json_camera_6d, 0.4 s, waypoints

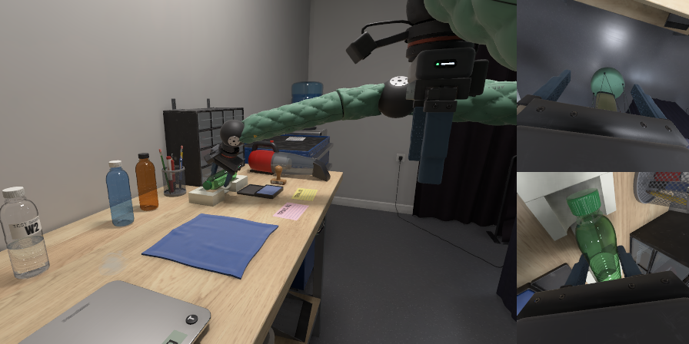R -141 26 1024, -30 71 63, -82 -53 22, 51. L 203 -14 345, 1 97 25, 39 -23 89, 110. Camera 336, -1 -97 -25
{"right": {"position": [-0.141, 0.026, 1.024], "rotation": [-0.493, 0.453, -0.743, -0.818, -0.533, 0.218], "gripper": 0.051}, "left": {"position": [0.203, -0.014, 0.345], "rotation": [-0.919, -0.087, 0.385, 0.394, -0.235, 0.888], "gripper": 0.110}}

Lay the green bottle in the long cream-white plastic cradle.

{"right": {"position": [-0.142, 0.036, 1.027], "rotation": [-0.498, 0.459, -0.736, -0.817, -0.533, 0.221], "gripper": 0.047}, "left": {"position": [0.203, -0.014, 0.344], "rotation": [-0.919, -0.088, 0.385, 0.394, -0.233, 0.889], "gripper": 0.110}}
